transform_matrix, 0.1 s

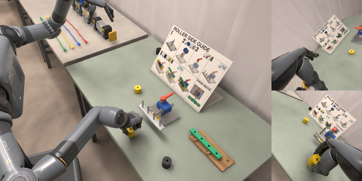R 550 -242 59, 0 0 -100, 87 50 0, 30, tips 17 22 124, 25 68 125, 6 69 125, -13 40 61. L 543 270 338, 0 0 -100, -100 0 0, 96, tips 17 13 122, 29 -106 123, 6 -107 125, -18 -107 121. Base. Camera 393 -832 892, 21 69 -70, 95 -30 0
right matrix: -0.497 0.868 0.003 0.550 0.868 0.497 0.003 -0.242 0.001 0.004 -1.000 0.059; gripper: 0.030; thumb: 0.017 0.022 0.124; index: 0.025 0.068 0.125; middle: 0.006 0.069 0.125; ring: -0.013 0.040 0.061
left matrix: 0.000 -1.000 -0.001 0.543 -1.000 0.000 0.000 0.270 0.000 0.001 -1.000 0.338; gripper: 0.096; thumb: 0.017 0.013 0.122; index: 0.029 -0.106 0.123; middle: 0.006 -0.107 0.125; ring: -0.018 -0.107 0.121
base: 0.000 0.000 0.000

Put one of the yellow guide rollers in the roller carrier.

right matrix: -0.497 0.868 0.001 0.550 0.868 0.497 0.004 -0.242 0.003 0.003 -1.000 0.062; gripper: 0.015; thumb: 0.018 0.033 0.122; index: 0.026 0.063 0.124; middle: 0.006 0.063 0.124; ring: -0.013 0.041 0.058
